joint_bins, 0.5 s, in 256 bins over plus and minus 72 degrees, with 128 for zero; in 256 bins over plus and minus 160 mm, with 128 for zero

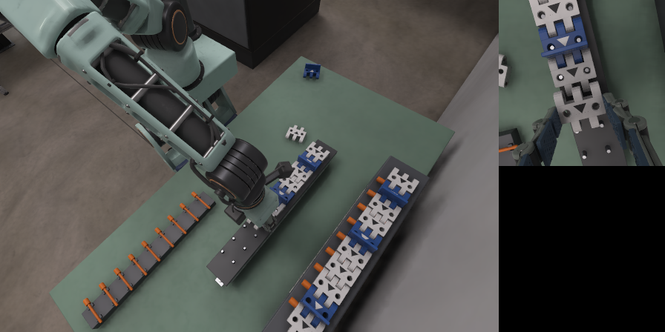R joints 62 41 52 110 -36 50 -83, 456 -153 107, 0 9 -100, 100 1 0, 55. Torso joints 380. Base. Camera 598 -273 708, -36 30 -88, 74 66 -8

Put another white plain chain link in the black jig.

128 129 127 129 127 125 129 81 128 128 128 128
